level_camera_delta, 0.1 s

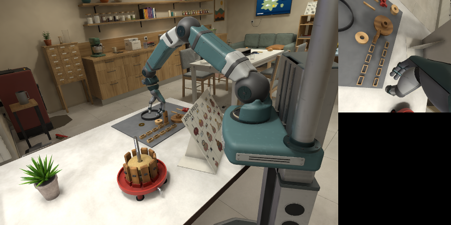R -133 478 1050, -44 83 -33, 84 52 18, 28, tips 15 25 124, 24 68 126, 6 68 125. Base. Camera 656, -4 42 91, 100 9 0

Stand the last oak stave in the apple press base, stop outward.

R520506562501548488501t500501500i500500500m500500500 B500500500
